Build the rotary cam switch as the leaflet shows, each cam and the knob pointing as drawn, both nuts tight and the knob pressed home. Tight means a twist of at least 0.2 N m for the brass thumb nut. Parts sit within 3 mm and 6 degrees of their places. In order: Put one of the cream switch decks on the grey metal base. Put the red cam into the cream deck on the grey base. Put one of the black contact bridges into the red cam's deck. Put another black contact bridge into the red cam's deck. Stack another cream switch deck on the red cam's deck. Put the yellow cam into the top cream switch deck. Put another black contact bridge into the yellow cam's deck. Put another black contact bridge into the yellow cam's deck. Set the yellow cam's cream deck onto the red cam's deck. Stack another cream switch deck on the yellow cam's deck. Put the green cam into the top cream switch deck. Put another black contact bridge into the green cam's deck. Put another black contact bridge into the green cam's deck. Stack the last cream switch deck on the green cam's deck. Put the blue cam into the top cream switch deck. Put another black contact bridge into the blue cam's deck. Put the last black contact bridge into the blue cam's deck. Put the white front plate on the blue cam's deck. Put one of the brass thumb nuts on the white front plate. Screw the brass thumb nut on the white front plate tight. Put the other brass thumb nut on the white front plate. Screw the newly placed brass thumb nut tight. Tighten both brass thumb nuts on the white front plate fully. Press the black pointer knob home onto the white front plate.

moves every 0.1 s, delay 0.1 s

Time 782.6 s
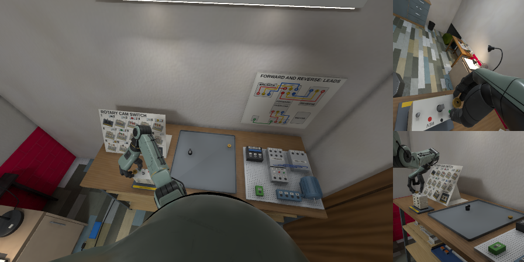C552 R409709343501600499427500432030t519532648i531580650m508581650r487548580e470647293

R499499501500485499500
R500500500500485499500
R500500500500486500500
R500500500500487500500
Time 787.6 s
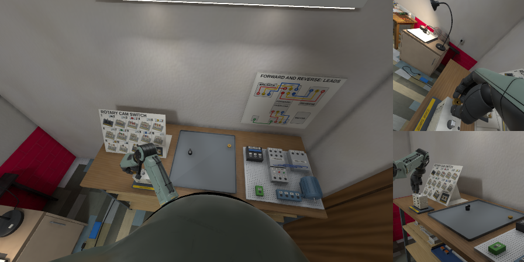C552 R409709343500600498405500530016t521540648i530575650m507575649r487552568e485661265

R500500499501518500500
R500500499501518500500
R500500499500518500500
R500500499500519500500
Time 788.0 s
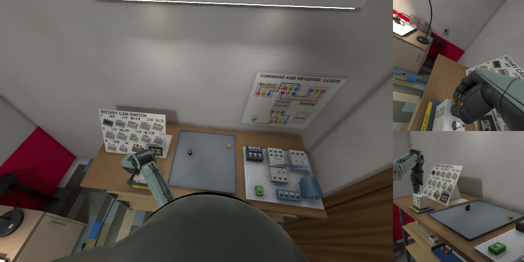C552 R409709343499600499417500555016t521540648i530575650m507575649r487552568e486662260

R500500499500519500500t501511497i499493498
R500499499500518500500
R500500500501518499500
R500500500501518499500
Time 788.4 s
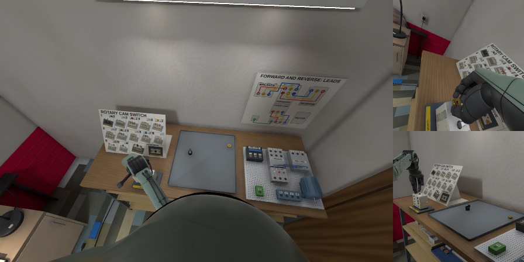C552 R410709343499600499433500575016t520540648i530575650m507575649r487552568e487663257

R500499500500518500500
R500500500500518500500
R500500500500518500500
R500500500500518500500
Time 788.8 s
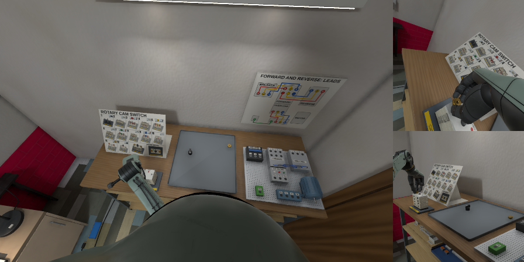C552 R410709343499600499457500590016t520540648i531574649m507575649r487552568e486663256

R500500500500518500500
R500499500500518500500
R500499500500518499500
R500500500500518499500
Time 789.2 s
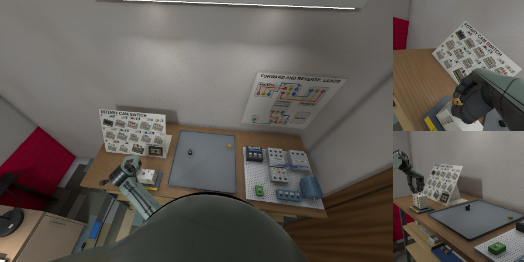C552 R410709343498600499483500599016t520540648i531574649m507575649r487552568e484663256

R500500500500517500500
R500499500500517500500
R500500500500517499500
R500500500500517499500
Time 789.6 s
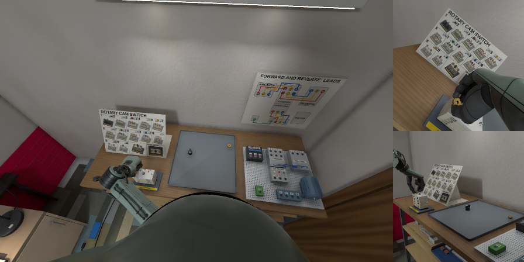C552 R409709343498600500510500600015t520540648i531574649m507575649r487552568e479662259

R500499500500517500500
R501500500500517500500
R501500500500516500500
R500499500500516499500
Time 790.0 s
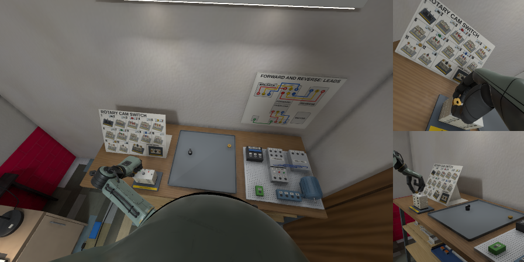C552 R410709343498600501535500594015t520540648i531574649m507575649r487552568e473660262

R500500500499516499500m501495499
R501500500499516500500
R501499500500515500500
R501500500500515500500
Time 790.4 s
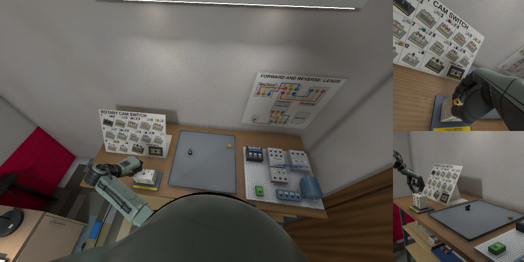C552 R410709343498600501557500582016t519540648i531574649m508575650r487552568e467657265

R501500500500515500500
R501500500499515500500
R501500500499514500500
R501500500500514499500
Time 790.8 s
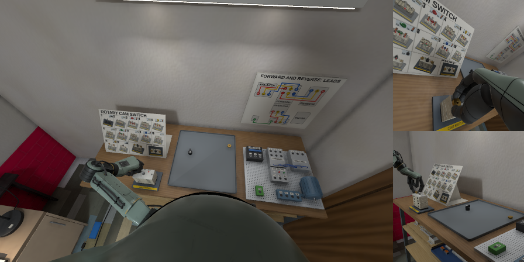C552 R409709343498600501575500566016t519540648i531574649m508575650r487552568e460653270

R501500500500514499500t505512496
R501500500499513500500
R501500500499513500500
R501499500500512500500
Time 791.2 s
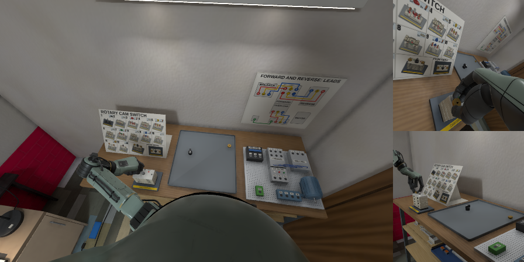C552 R410709343499600501586500551016t518540648i531574649m508575650r487552568e456651273

R501499500500511500500
R501499500500507500500
hold
hold
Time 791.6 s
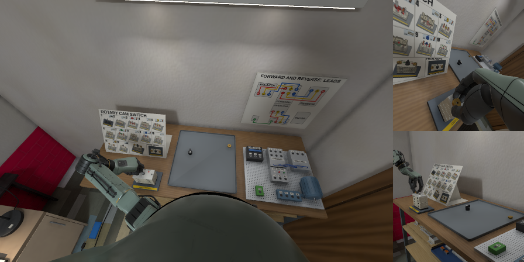C552 R410709343500600502592500540016t519539648i531573649m508575650r487552568e452648276

Rt505510497i499495498m499496498
Rt501503499i500498499m500499499
Rt499500500i500501500m500501500
Rt499500500
Rt500499500i500501500m500501500
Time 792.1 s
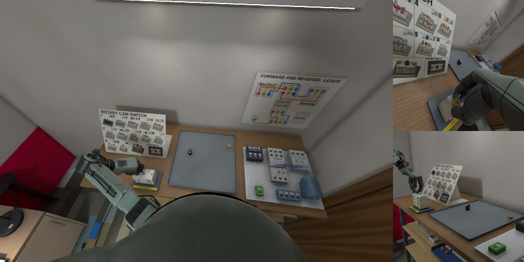C552 R410709343500600501592500540018t518538648i531574649m508575649r487552568e452648276

R500500500i500501500m500502500
Rt500498500i500503500m500504500
Rt500497499i499505500m500504500
Ri500504500
Rt501498500i500502500r500498503
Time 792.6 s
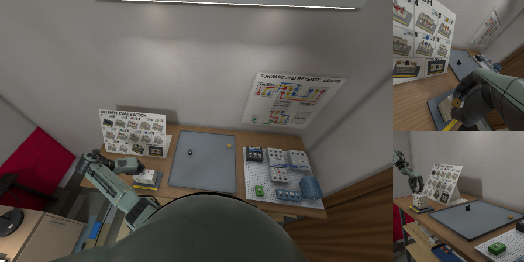C552 R410709343500600501592500540026t518534647i531579649m508580649r487552568e452648277

Rt501498501r500497507
R500500500500495500500t501498501r500497508
R500500500500490500500i500501501r500498508
R501500499500488500500
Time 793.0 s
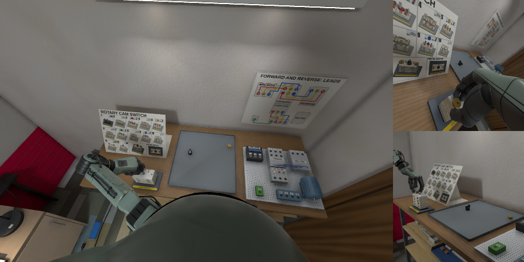C552 R409709343500600501589500545029t519532648i531580649m508580649r487549575e453648276

R501500499500488500500r500500503
R501500499500488500500
R500500500500487500500r500500501
R500500500500486500500
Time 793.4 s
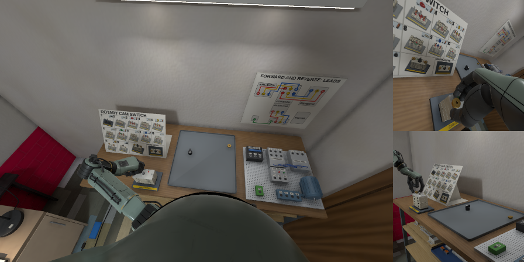C552 R410709343499600501579500561029t519532648i531581650m508580649r487549579e457652272

R501500500500486501500
R501500499500486501500
R500500499500486500500
R500500500501485500500
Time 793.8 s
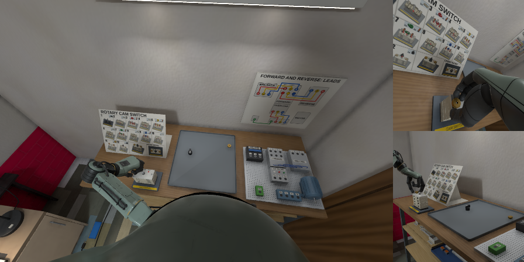C552 R410709343499600500564501577030t519532648i531581650m508580649r487548580e463655268

R500499500501485500500
R501500499500485500500
R501500500500485500500
R501500500500484501500
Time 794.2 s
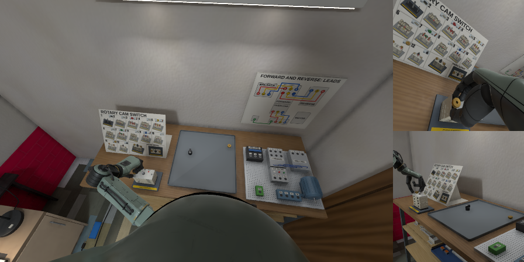C552 R410709343499600500545500590030t519532648i531581650m508580649r487548580e468658264

R501500500500484501500
R500500500500484500500
R500500500500483500500
R501500500500483501500
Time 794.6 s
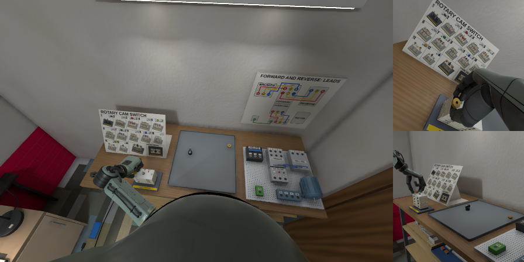C552 R409709343499600500521501598030t519532648i531581650m508580649r487548580e474660261

R501500500501484501500
R501499499501483500500
R501499500500483500500
R501500500500483501500
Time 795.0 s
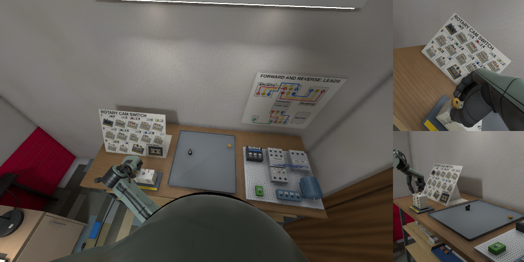C552 R410708343499600500494500600030t519532648i531581650m508580649r487548580e480662258

R500500500500482501500
R501500500500482500500
R501500500500483500500
R500500500500482500500
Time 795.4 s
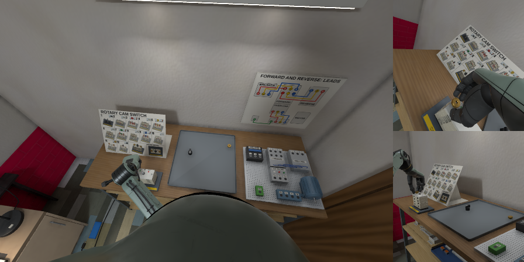C552 R410708343499600499467500594030t519532648i531581650m508580649r487548580e485663256

R500500500500482501500
R501500501500482501500
R501500500500482500500
R501500500500482500500
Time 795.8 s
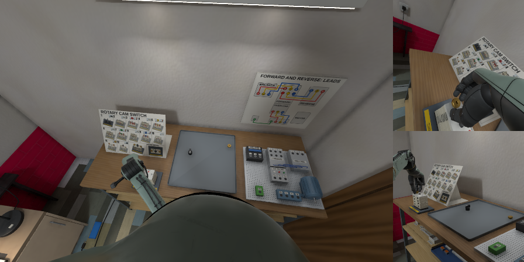C552 R410708343499600499442500582030t519532648i531581650m508580649r487548580e487663256

R501500501499482500500
R501500501499482500500
R500500500500482500500
R500500500500482501500
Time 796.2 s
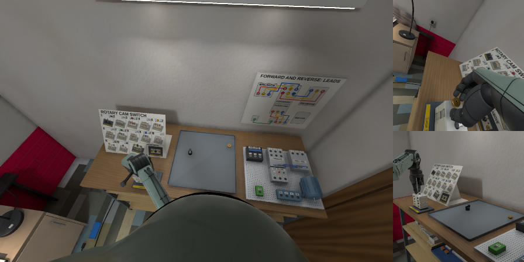C552 R410709343500600499422501562030t519532648i531581650m508580649r487548580e487663258

R500499501500482500500
R501499501500481500500
R501500501499482500500
R500500500499482500500
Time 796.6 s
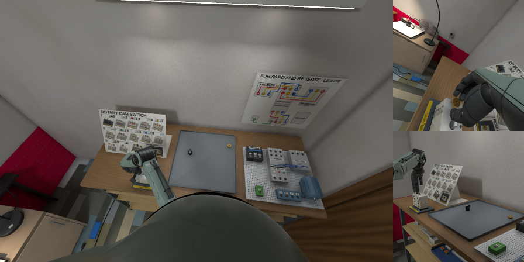C552 R410708343500600499407500537030t519532648i531581650m508580649r487548580e485662263

R500500500500482500500
R500500501500482500500
R500500501500482500500
R500500501499482500500
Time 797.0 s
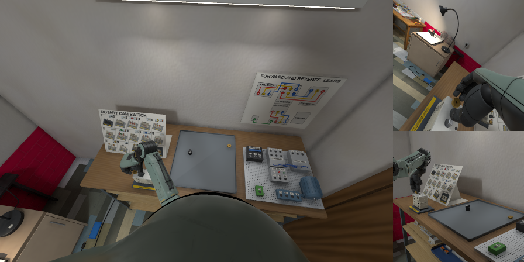C552 R409708343500600499400500507030t519532648i531581650m508580649r487548580e482660271

R500500501499483500500
R500500501500483500500
R501500500500483500500
R500500500499483500500
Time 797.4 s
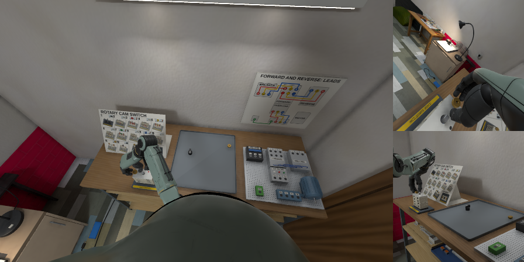C552 R409709343500600499401500483030t519532648i531581650m508580649r487548580e480657277

R500500500499483500500
R500500500500483500500
R500500501500483499500
R500500500500484499500
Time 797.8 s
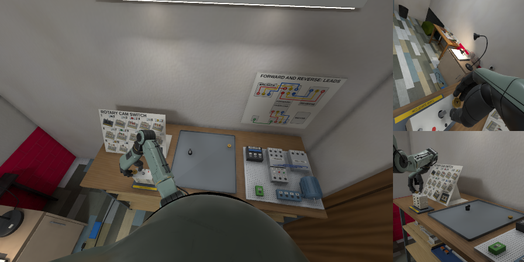C552 R409709343500600499409500458030t519532648i531581650m508580649r487548580e477654284

R500500500500484500500
R500500500500484500500
R500499501499485500500
R500500501499485500500
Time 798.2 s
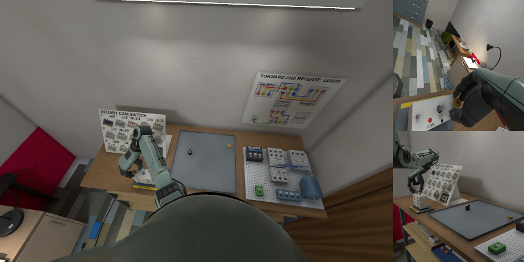C552 R409709343501600500423500436030t519532648i531581650m508580649r487548580e472650291

R500500501500485500500
R500500500500485499500
R499500499500485499500
R499499500500486500500
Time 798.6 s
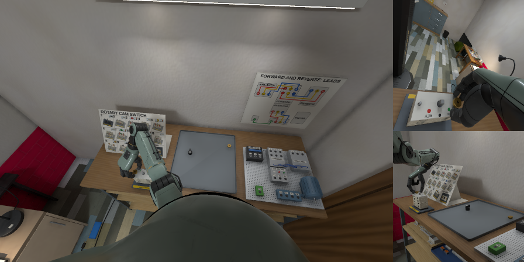C552 R409709343501600499440500420030t519532648i531581650m508580649r487548580e468645296

R500499501500487500500
R500500500500487500500
R500500500500487500500
R500500500500487500500
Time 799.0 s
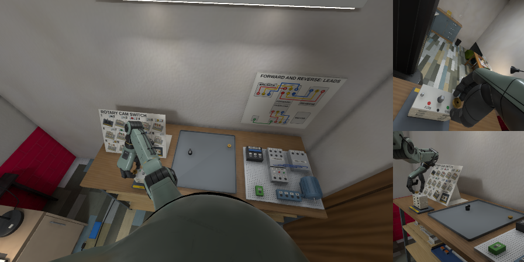C552 R409709343501600500460500408030t519532648i531581650m508580649r487548580e462639302

R499500500500487499500
R499500500500488499500
R500500500500489500500
hold
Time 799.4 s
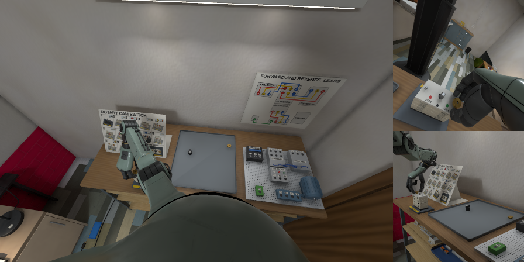C552 R409709343501600500476500403030t519532648i531581650m508580649r487548580e459635304

R501500500500498500500
hold
R500500500
hold
hold
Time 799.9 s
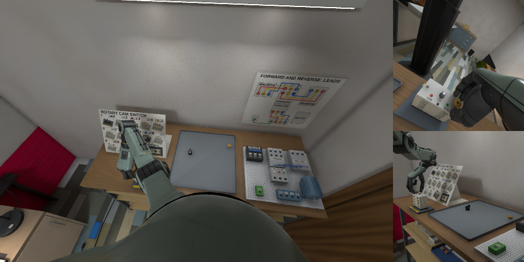C552 R409709343501600500480500402030t519532648i531581650m508580649r487548580e457634305

hold
Ri500500499
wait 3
Ri500501500
hold
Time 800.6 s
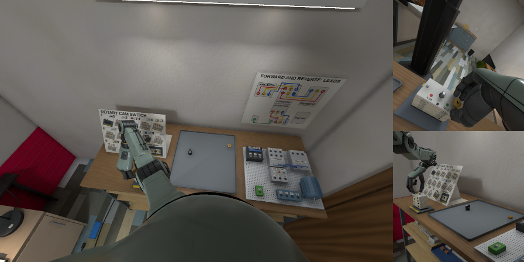C552 R409709343501600500480500402030t519532648i531581649m508580649r487548580e457634305

Rt501504499i499500500m500498499r500500499
Rt500501500m500499500r500500501
Ri500501500r500500501
Rt500505499i500498500m500498500r500500499
Rt501511497i500495499m500495498r500500496
Rt500498501i500502501m500501501r500500499
Ri500500501m500502501r500500501
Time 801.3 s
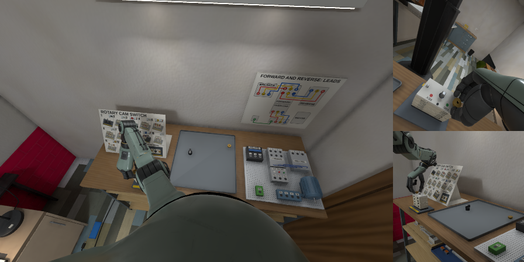C552 R409709343501600500480500402022t520538647i530579649m508578649r487548578e457634305

R500499499i500498501m500502501
Rt500498500i500492500
Ri500494500r500500501
Ri500494500
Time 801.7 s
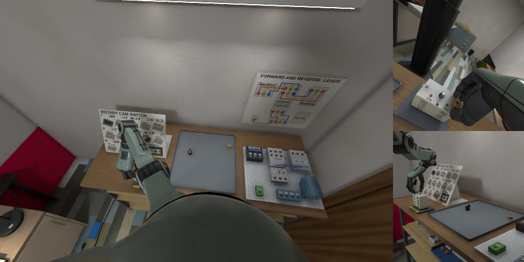C552 R409709343501600500480500402027t519533649i530577650m508579650r487548579e457634305

Rt500505499i500498499m500498499
Rt501510498i499496498m500495498r500500497
Rt501515496i499494497m500493497r500500496
Rt501512497m500495498
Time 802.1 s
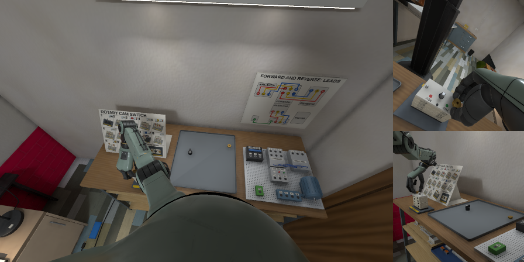C552 R409709343501600500480500402020t520537648i531574650m508577649r487548579e457634305

Rt501506499i500496499m500498500r500500496
hold
R500500500500504500500i499496499r500500497
R500500500500509500500t500507499i499495499m499496499r500501497
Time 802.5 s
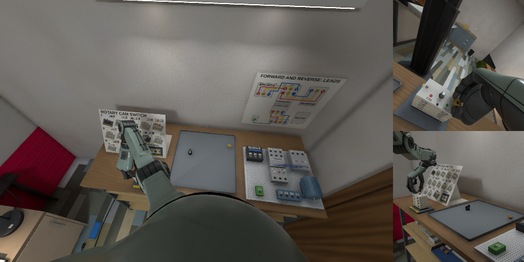C552 R409709343501600500480500402017t520539648i531573649m508576649r487548574e457634305

R501500500500511500500
R500500500500512500500t501508498i499494499r500501497
R500500500500513500500
R500500500500513500500t503508498m500496499r500501497
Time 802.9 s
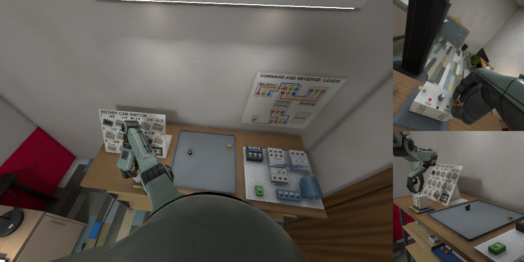C552 R409709343502600499462500407016t518539648i531573650m508576649r487549570e462639302

R500501500500514500500t504510497i498494498m500495498
R499501500500514500500t505511497i498493498m500494498r500501498
R499500500500514500500t506512497m500493498r500502499
R499500501501515501500
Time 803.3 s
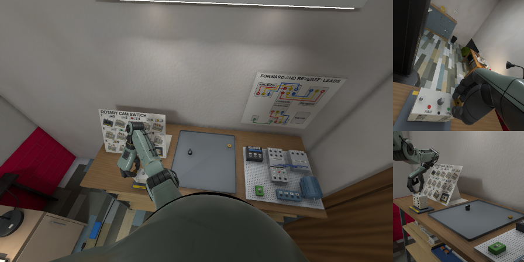C552 R409709343502600499446500416016t518539648i531572650m508576649r487550568e465642299

R499500501501515501500t502512497
R498500502500516500500t501511497m500492497
R498500502500516500500
R499501502501516500500
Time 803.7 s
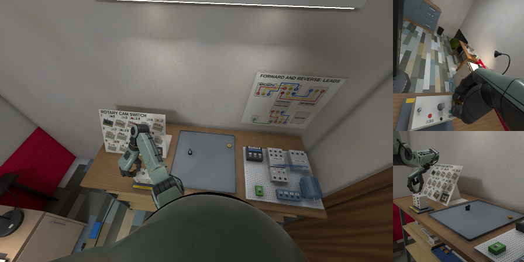C552 R409709343502600499429500430015t520540648i531570650m508577650r487552567e470647294

R499501502501516500500
R499500502500517501500
R499501502500517501500
R499501502501517500500t505512496i499496498
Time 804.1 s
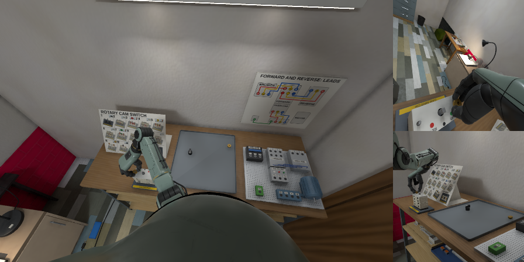C552 R409709343501600498414500449015t518539648i531570650m508577650r487552567e474652288

R499500502501518500500
R499500501501518500500
R500501501500518500500
R500500502500518500500t507512497
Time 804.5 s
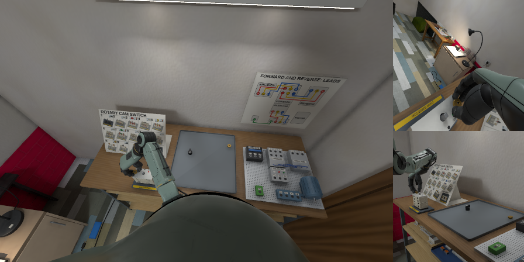C552 R409709343501600498404500473015t517539648i531571649m508577650r487552567e478656280

R500500503501518500500t503511497i499496499m499490496
R500500503501518500500
R500500504501519500500
R500500504501519500500
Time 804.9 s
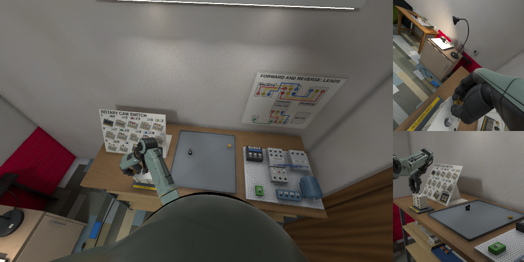C552 R409709343500600498400500503012t521541647i531568648m508578650r487552567e482660272

R500500504501519500500t501510497i499499500m499488495
R501501503501519500500
R502501503501519499500t498508498m499487495
R503500503501519499500t498507498
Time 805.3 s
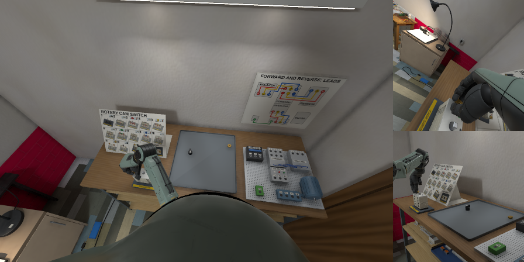C552 R409709343499600498404500527010t523544647i530567649m508578650r487552567e485661266

R503500503501519500500t498507498m500488496
R504501502500519500500m500486495
R503501501500520499500t497508497m500486494
R503502501501520499500t498508498
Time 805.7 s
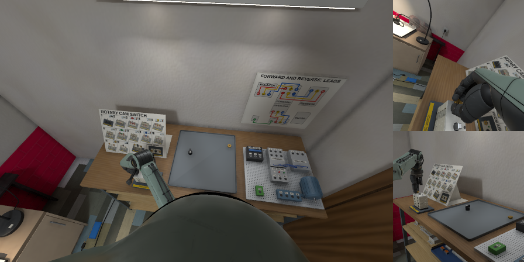C552 R409708343499600498415500553011t522543647i530568649m508579650r487552567e487662261

R504502501501519499500m499486494
R504501501500519499500m499487495
R504502501500519499500
R505502502500519499500t502509497i500501500
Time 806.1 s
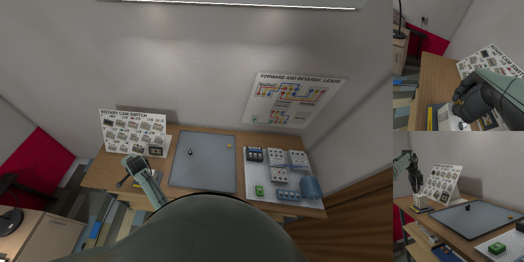C552 R409708343498600498437500577011t518543647i530566648m509580650r487552567e487663257

R505502501500519499500
R505502501501519498500
R505502501500520498500
R506503501500520499500t501506498i500503501
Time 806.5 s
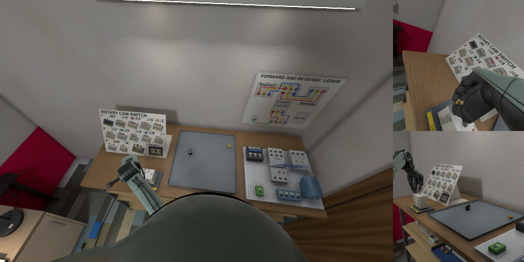C552 R409708343498600499457500590010t520544647i530565648m509581651r487552567e486663256

R506503501500519499500
R506503499500519498500t500505499m498482492
R505504498499519498500i500500501
R504505498499518498500t498502500i500501501m499488496
